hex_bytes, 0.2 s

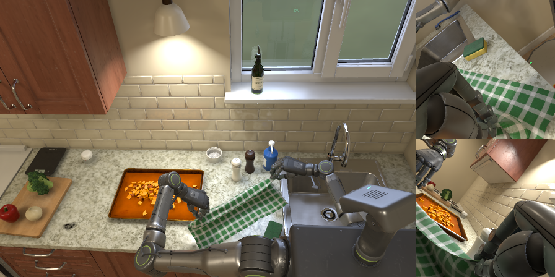R 241 1266 1066, -64 74 21, -72 -67 19, 0, tips 17 46 149, 25 60 149, 5 60 149, -15 57 145, -33 60 130. L -123 1285 866, -1 100 0, -99 -1 11, 0, tips 16 -46 149, 26 -60 149, 5 -57 149, -15 -58 145, -33 -60 130. Camera 2292, -4 68 73, 100 7 0

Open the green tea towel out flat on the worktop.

8A471B8087CB86E7C5FFF80080080080080080080080080080080080080080080088F793892800800800FFF800800800800800800800800800800800800800800800
